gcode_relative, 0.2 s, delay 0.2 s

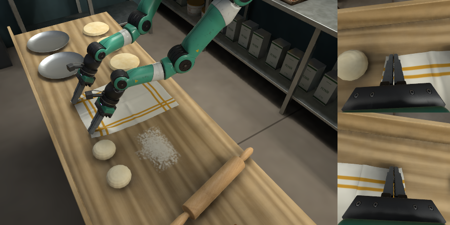R 573 -91 19, 60 4 -80, 4 -100 -1, 2. L 570 109 19, 61 -2 -79, -1 -100 1, 2. Base. Camera 665 839 825, -36 -59 -72, -85 53 0

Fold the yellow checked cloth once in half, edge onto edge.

T1 G91 G1 X-24.2 Y-4.0 Z32.6 A4.4 B-6.0 C-0.3 S2.1
T2 G91 G1 X-24.3 Y4.4 Z31.7 A-3.9 B-6.0 C0.5 S0.6
